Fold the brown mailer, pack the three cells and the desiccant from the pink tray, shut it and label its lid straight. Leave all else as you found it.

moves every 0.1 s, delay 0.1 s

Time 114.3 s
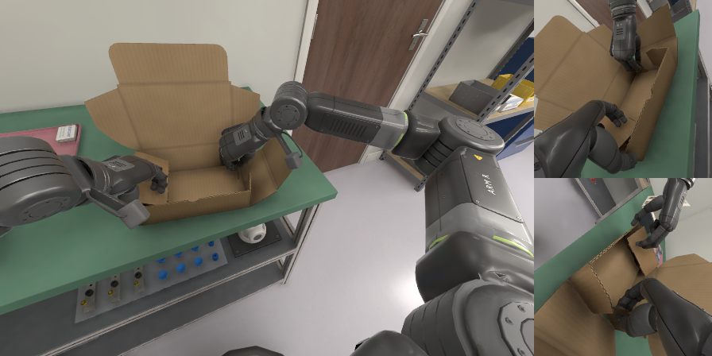C546 R492596354495591541405508470000t515540624i523554625m507552625r490543556l478542550e591552326 L449591318487598513470508405055t515488625i524419625m506418625r490460566l479461559e390566240 E468538

hold
hold
hold
L500500503494501500500t500499499
L500500506489502501500
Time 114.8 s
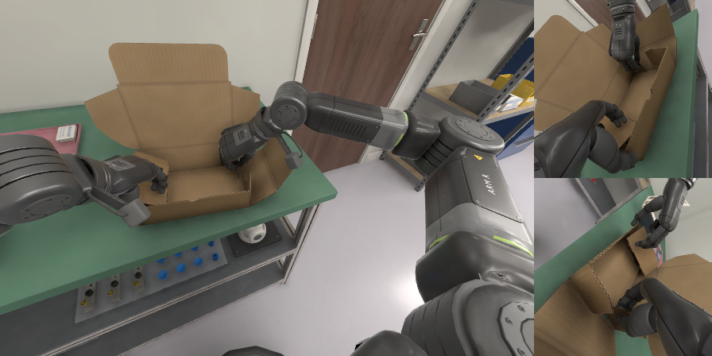C546 R492596354495591541405508470000t515540624i523554625m507552625r490543556l478542550e591552325 L449591318486598512470507405054t515488625i524419625m506419626r490460566l479461559e390566240 E468538

L500500508489500502500
L499501506492497502500t500498500e508489513
L498501503493495501500
L498501500492496501500m500499500
L499501493495501502500
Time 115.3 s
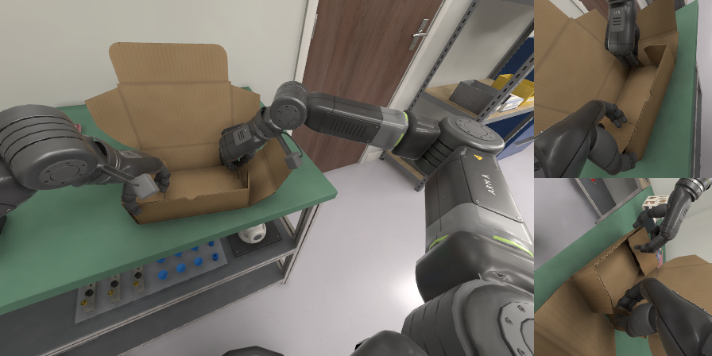C546 R492596354495591541405508470000t515540624i523554625m507552625r490543556l478542550e591552325 L449592320484599498471494405054t515488624i524419625m506420626r490460566l479461559e394561246 E468538

L499501486499507502500t500501501i500498500m500497500
L497501485502512502500t500504500i500497500m500496499
L494500490503515501500i500498500m500498499
L493500495503516502500t500506500i500495500m500497499
L492500497503516502500t500503500i500497500m500499500
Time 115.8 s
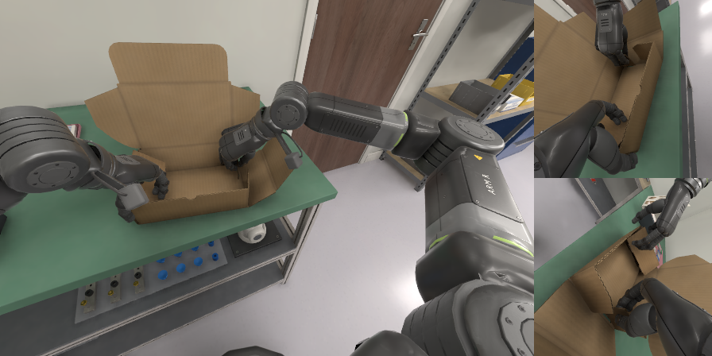C546 R492596354495591541405508470000t515540624i523554625m507552625r490543556l478542550e591552325 L448592316481598497461490409060t515490624i524416626m507413625r490460566l479461559e392561243 E468538

L493500496502516502500t500506500i500494500m500495500
L493500497503516501500t500501500i500499500m500499501
Rm499495497 L494500500504516500500
L494501503505516498500t500496500i500502500m500503501
L494501505505516497500i500504500m499505500
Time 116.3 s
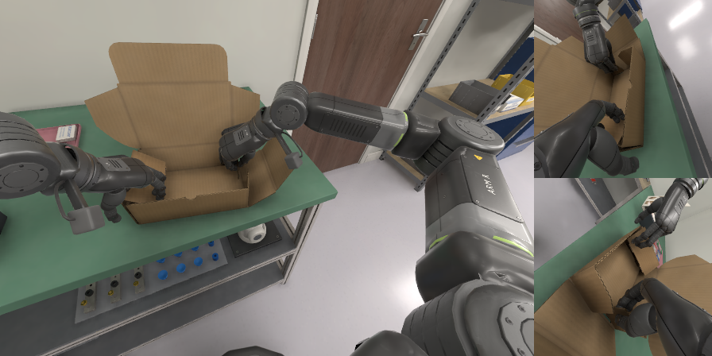C546 R492596354495591541405508470000t515540624i523554625m506552625r490543556l478542550e591552325 L445592315479597508438493422069t515494624i524412626m507409625r490460566l479461559e388563238 E468538

L494501506505516497500t500495500i500504500m499505500
L495500507505516497500t500496500i500504500m499505500
L495501506504516496500t500495500i500504500m500499500
L496501506500516494500t500496500i500504500m500498500
L496501506495516492500t500496500i500499500
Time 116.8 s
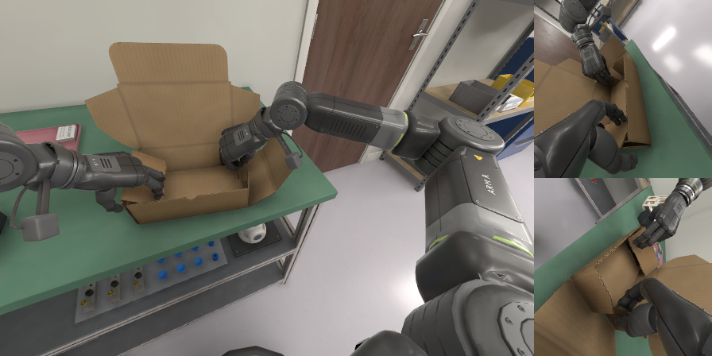C546 R492596354495591541405508470000t515540624i523554625m506552625r490543556l478542550e591552325 L443593319488597520419502442057t515488624i524417626m506415625r490460566l479461559e387567235 E468538

L498501506492516491500t500496500i500499500
L498501506491516490500t500496500i500499500
Ri499491496m500496498 L499501506491517490500
L498500506492516491500t500497500
L499500504495511494500t500497500
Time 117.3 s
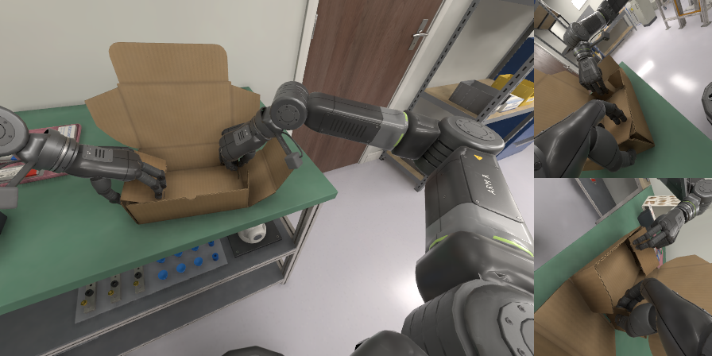C546 R492596354495591541405508470000t515540624i523554625m506552625r490543556l478542550e591552325 L443594322508599509407511465053t515482624i524416626m506412625r490460566l479461559e392569242 E468538

Lt500496500i500503500m500503500
Lt500494499i500504500m500504500r500500499l500500499
Lt500493499i499505500m500505500r500499498l500500498
Lt500491499i499506500m500504500r500500497
Lt500490498i499507499m500504499l500499498
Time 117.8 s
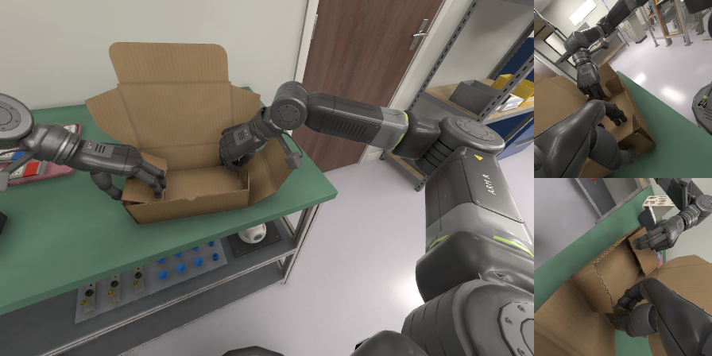C546 R492596354495591541405508470000t515540624i524554625m506552625r490543556l478542550e591552325 L443594323514599504405515474049t516481624i524417626m506416625r490460565l479461559e396570246 E468538

Lt500489498i500507499m500505499r499500498
Lt500489498i500507499m500505499l500499498
L500500500t500488498i500507500m500505500r500499498
Lt500487497i500507499m500505499
L501499500t500485496i500507499m500505499l501500499
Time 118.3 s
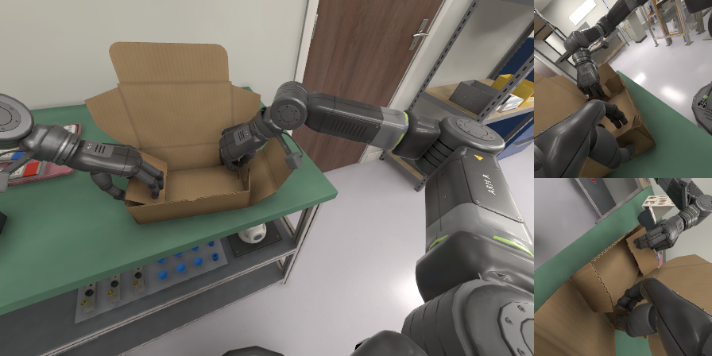C546 R492596354495591541405508470000t515540624i524554625m506552625r490543556l478542550e591552325 L442594323514599504405514473037t516475624i523424625m506423624r490459562l478460556e396570246 E468538

L501498499500500500500t499484496i499508499m500505499
Lt499483496r500499499l500500499
Lt500482495i499508499m500505499r499499498l500500498
L501499500500500500500t500481495i500509499m500506499l500499498
Lt500484496r500499497l500499498
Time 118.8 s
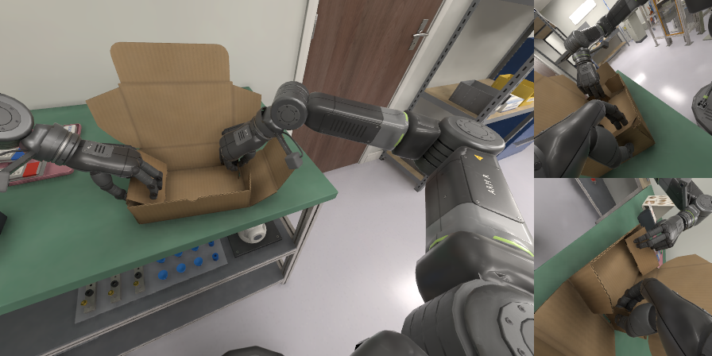C546 R492596354495591541405508470000t515540624i524554625m506552625r490543556l478542550e591552325 L442594323514599504405514473032t516473624i523426625m506425624r490458560l478460555e396570246 E468538

Lt499488497i500506499m500503500l500499498
Lt499492498i500503499m500501500r500499498
Lt499487496i499505499m500503499
L498499500501501498500t501476492i499511498m500508498l501500501
L496500500501501497500t501473491i499512498m500509498r500501501
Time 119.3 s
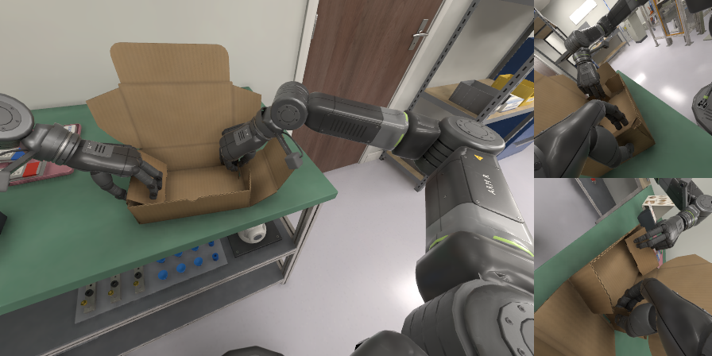C546 R492596354495591541405508470000t515540624i524554625m506552625r490543556l478542550e591552325 L442594323514599504405514473032t516473624i524427625m506426624r490457557l478459551e396570246 E468538

L497504500t501472490i499513497m499511497
L500508500500501499500t501473490i498514497m499512497e501501500
L502511500t501475491r500499499l500500499
L503514501t500479493i499512498m500509498r500499498
L504517501t501481494i499510498m500507498
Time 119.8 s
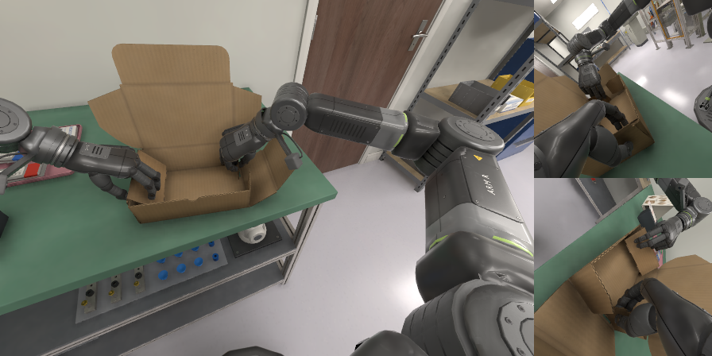C546 R492597355495591541405508470000t515540624i524554625m506552625r490543556l478542550e591553326 L441595324517598505405518475027t516470623i523428625m506427624r490457557l479459552e395570246 E468538

L505518501t501483495i499509498m500506499
L504518501t501484495m499505499
hold
Lt501481494m500506499
Lt502477493i499510499m500508499
